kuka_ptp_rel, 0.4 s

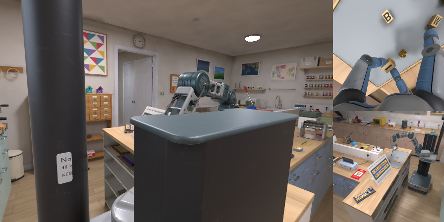R joints 54 28 28 79 0 72 3, 221 -571 127, 0 -1 -100, 9 -100 1, 21, tips 0 -20 157, 114 0 146, 0 20 157, -114 0 146. Torso joints 576. Base. Camera -275 176 417, 80 -59 -13, -59 -80 3

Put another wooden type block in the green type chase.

PTP_REL {A1 -8.99, A2 -0.94, A3 -7.38, A4 7.40, A5 -0.04, A6 -0.18, A7 4.88}
GRIP(6.0)
